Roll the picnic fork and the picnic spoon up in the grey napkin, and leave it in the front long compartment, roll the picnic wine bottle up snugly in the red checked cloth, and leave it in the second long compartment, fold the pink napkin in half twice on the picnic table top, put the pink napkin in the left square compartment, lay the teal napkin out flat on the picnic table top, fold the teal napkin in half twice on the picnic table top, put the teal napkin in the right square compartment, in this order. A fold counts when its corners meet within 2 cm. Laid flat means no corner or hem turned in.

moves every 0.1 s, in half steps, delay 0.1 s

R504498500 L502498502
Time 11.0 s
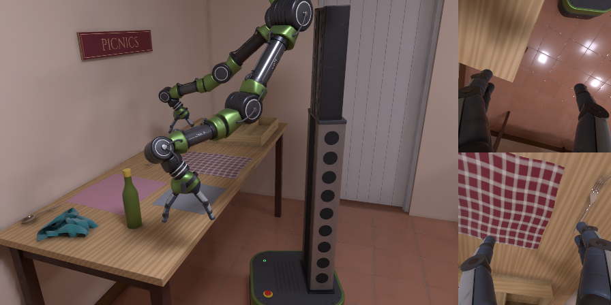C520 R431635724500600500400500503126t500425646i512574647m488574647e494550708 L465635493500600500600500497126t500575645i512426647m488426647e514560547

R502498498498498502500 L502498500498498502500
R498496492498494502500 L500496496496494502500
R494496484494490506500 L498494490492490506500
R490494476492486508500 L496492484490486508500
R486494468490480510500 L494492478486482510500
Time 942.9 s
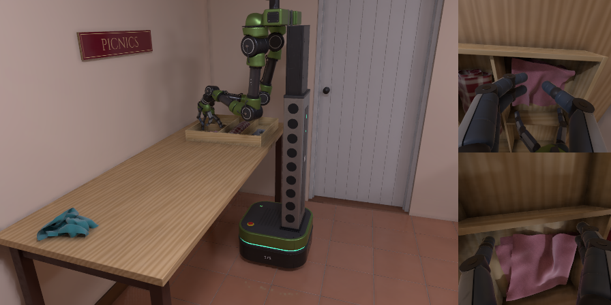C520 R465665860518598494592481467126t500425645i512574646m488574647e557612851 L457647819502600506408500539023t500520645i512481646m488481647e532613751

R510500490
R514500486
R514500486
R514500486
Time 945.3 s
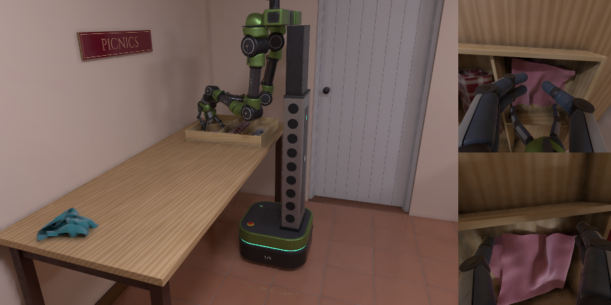C520 R468667856517598494593482467126t500425646i512574646m488574647e561612850 L457647819502600506408500539023t500520645i512481646m488481647e532613751

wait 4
R502502498
R502502496
R500500492
R500500490
R500500488t500500499
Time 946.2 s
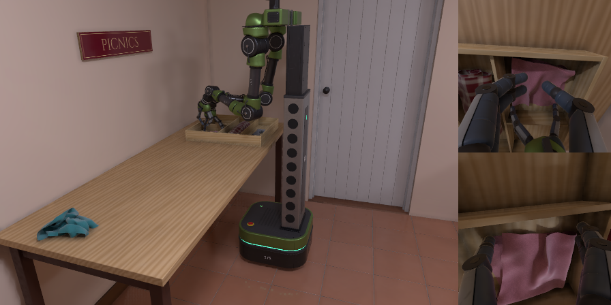C520 R468667856517598494592482467126t500425646i512574646m488574647e561612850 L457647819502600506408500539023t500520645i512481646m488481647e532613751

R500502488
R500500488
R500500490
R500500492t500501501
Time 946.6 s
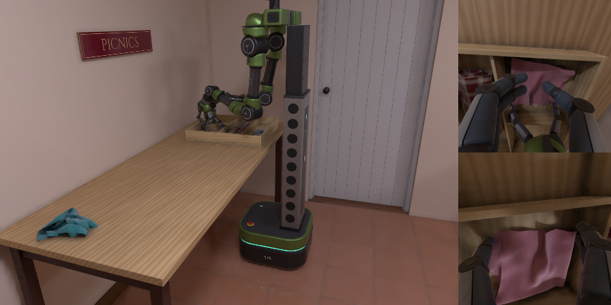C520 R467667854517598494592481467126t500424645i512574646m488574647e560612850 L457647819502600506408500539023t500520645i512481646m488481647e532613751

R500500494
hold
hold
R502500498
hold
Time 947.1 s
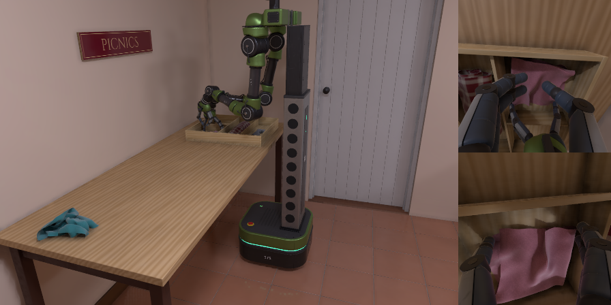C520 R467667853517598494592482467126t500424645i512574646m488574647e560612849 L457647819502600506408500539023t500520645i512481646m488481647e532613751

hold
R502498500500500500500
R502494500
R500490498
R500484498
R502480498
R504478500
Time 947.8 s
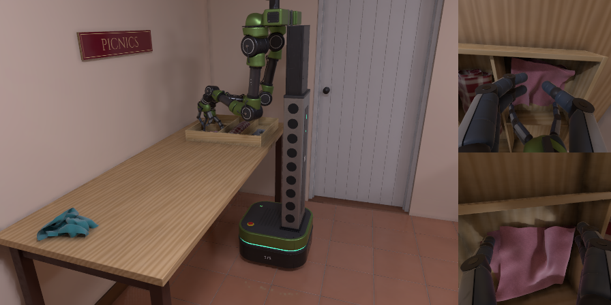C520 R467666853517598494592482467126t500425646i512574646m488574647e560612849 L457647819502600506408500539023t500520645i512481646m488481647e532613751

R504480500
R502484500
hold
hold
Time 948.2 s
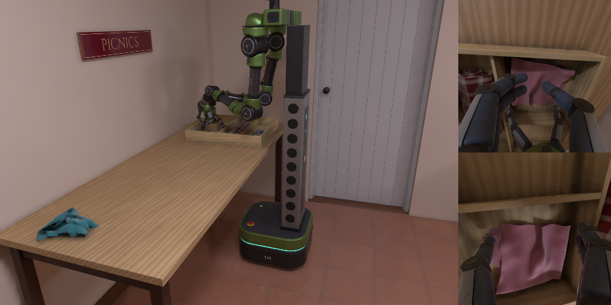C520 R467663853517598494592482467126t500425646i512574646m488574647e560612849 L457647819502600506408500539023t500520645i512481646m488481647e532613751

hold
hold
R498498500500500502500t500508500i500491500m500491500
R496498500500498504500t500512500i500488500m500488500
R492496502500498508500t500511500i500488500m500489500
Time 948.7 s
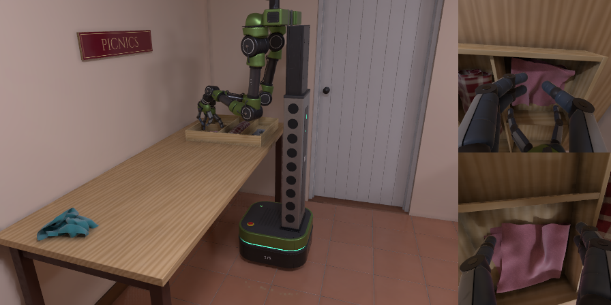C520 R467662853517598494593482467117t500432646i512567647m488566647e560612849 L457647819502600506408500539023t500520645i512481646m488481647e532613751

R488496504502498512500t500510499i500489499m500489499
R486494508502498514500t500511500i500488500m500489500
R484494508502498516500t500511500i500488500m500489500
R484494508502498516500t500511500i500487500m500488500
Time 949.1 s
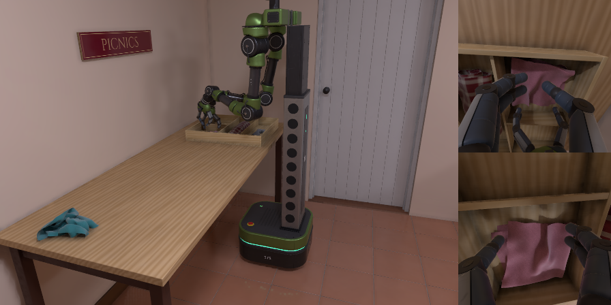C520 R464662854510599495594489468091t500445646i512553647m488553647e561612850 L457647819502600506408500539023t500520645i512481646m488481647e532613751

R486494508502498516500t500511500i500488500m500488500
R486494508502498516500t500511500i500488500m500488500
R486494508502498516500t500511500i500488500m500488500
R484494508502498516500t500511500i500488500m500488500
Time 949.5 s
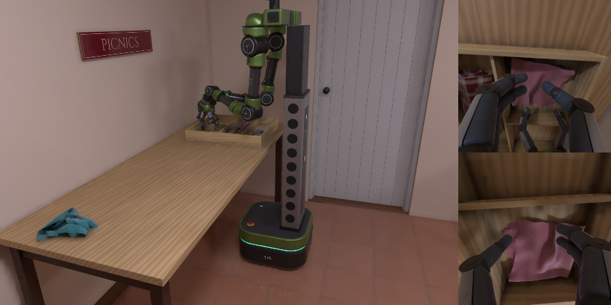C520 R461661856501600496595498469064t500458646i512539647m488540647e564613850 L457647819502600506408500539023t500520645i512481646m488481647e532613751

R484492508502498514500t500512500i500488500m500488500
R488494506502498512500t500512500i500488500m500488500
R492496504502500510500t500512500i500495500m500493500
R496498502t500506500i500495500m500495500
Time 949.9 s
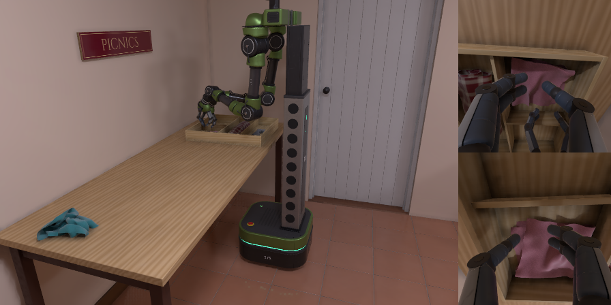C520 R459660857494600497595505470037t500472646i512526647m488526647e565613850 L457647819502600506408500539023t500520645i512481646m488481647e532613751

Rt500502499i500499500m500499500
R500498500500500502500t500504498i500495499m500495499
Rt500502500i500498500m500497500
Rt500505499i500497499m500497499
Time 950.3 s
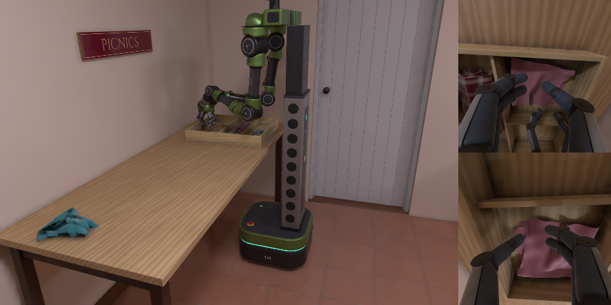C520 R458660857492600497595507470029t500476645i512523646m488523646e565613850 L457647819502600506408500539023t500520645i512481646m488481647e532613751

Rt500509498i500494499m500494499
R504500498t500503500i500499501m500500501
R506498494500500496500t500479506i500520505m500520505
R510498492500500492500t500451505i500543504m500543504
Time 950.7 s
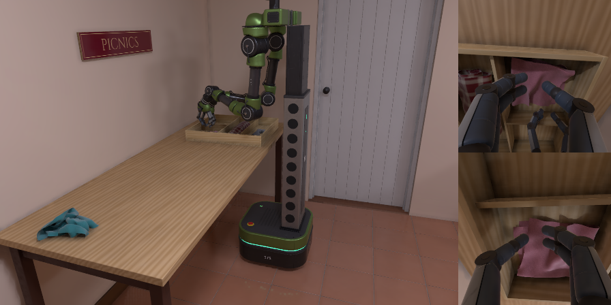C520 R458660857492600497595506470029t500478646i512524648m488524648e566613850 L457647819502600506408500539023t500520645i512481646m488481647e532613751

R512496488500502488500t500448500i500549499m500548499
R514498488500502486500i500533496m500533496
R512498486500504484500t500483495i500519495m500519495
R510498488500504484500i500508498
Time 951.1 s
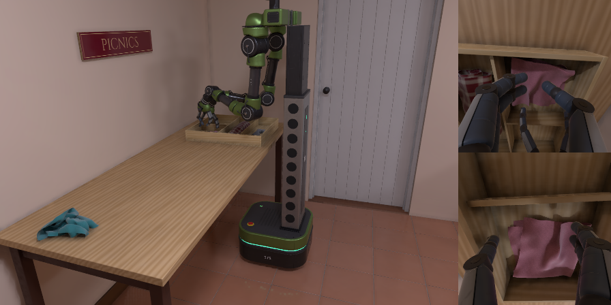C520 R460660855500600497595499469125t500427647i512570648m488570648e563613850 L457647819502600506408500539023t500520645i512481646m488481647e532613751

R506498488500504482500
R502500492498502484500
R498502494498502484500
R494506496496500486500
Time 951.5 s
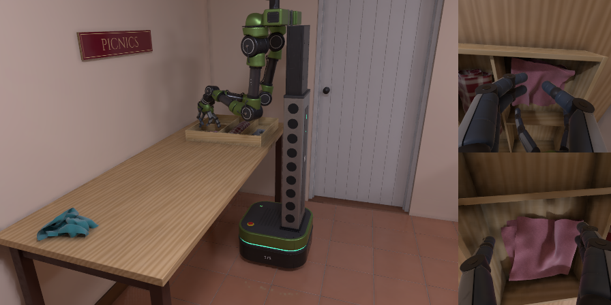C520 R461660854509600496594490467126t500425645i512574647m488574646e558612849 L457647819502600506408500539023t500520645i512481646m488481647e532613751

R492514496496500488500
R490518496496500490500
R494522498496500490500
R496522500
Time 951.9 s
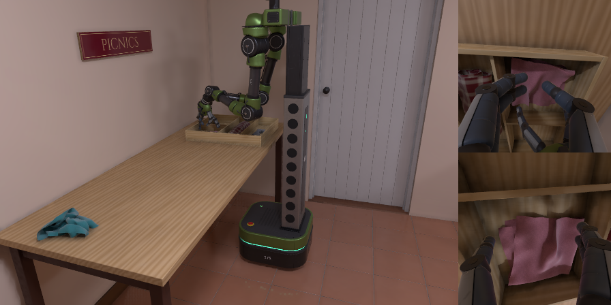C520 R459663853516599494593483467126t500425645i512574647m488574646e553611850 L457647819502600506408500539023t500520645i512481646m488481647e532613751

R500524500
R500520500
R502516500
R502510500
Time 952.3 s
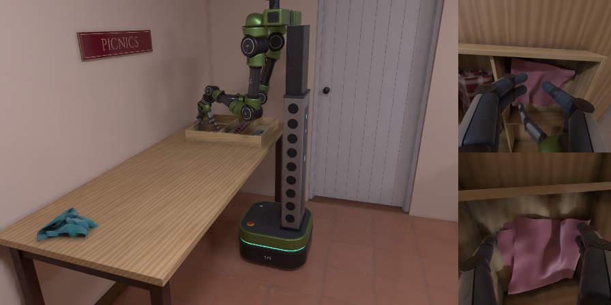C520 R459667853518598493593481467126t500425645i512574647m488574646e552610850 L457647819502600506408500539023t500520645i512481646m488481647e532613751

hold
hold
hold
R504498500
R508498500
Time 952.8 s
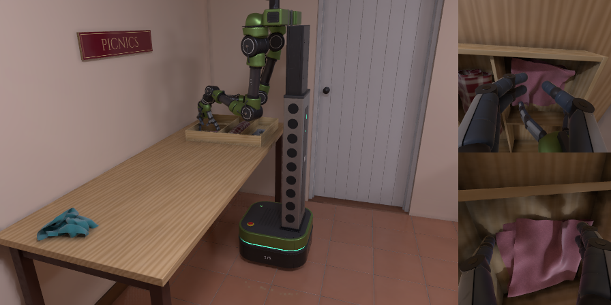C520 R459667853517598493593482467126t500425645i512574647m488574646e552610850 L457647819502600506408500539023t500520645i512481646m488481647e532613751

R510498500500500498500
R514498502
R514498502
R514500502
